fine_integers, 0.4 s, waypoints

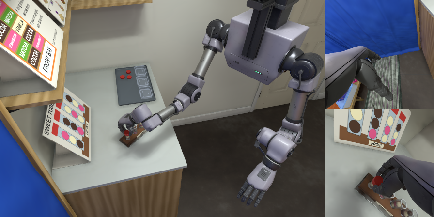R 603 -330 74, -1 -1 -100, 26 -97 1, 26, tips 16 26 124, 22 67 126, 5 67 125, -12 43 56, -28 40 51. L 457 312 154, 0 0 -100, -100 0 0, 96, tips 15 12 123, 26 -105 124, 5 -106 125, -16 -106 122, -40 -102 103. Base. Camera 1023 394 1040, -50 -52 -70, -72 69 0
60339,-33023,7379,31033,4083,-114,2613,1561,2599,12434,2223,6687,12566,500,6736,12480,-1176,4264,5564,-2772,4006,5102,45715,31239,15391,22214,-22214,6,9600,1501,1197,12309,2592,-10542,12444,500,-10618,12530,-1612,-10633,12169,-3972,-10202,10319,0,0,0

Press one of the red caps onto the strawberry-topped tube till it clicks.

60312,-32958,7278,31054,4091,-120,2853,1562,2502,12430,2225,6798,12561,500,6811,12530,-1160,4227,5597,-2751,4013,5095,45698,31271,15403,22215,-22215,1,9600,1500,1194,12310,2592,-10540,12445,500,-10616,12531,-1611,-10632,12169,-3972,-10201,10319,2,-12,3
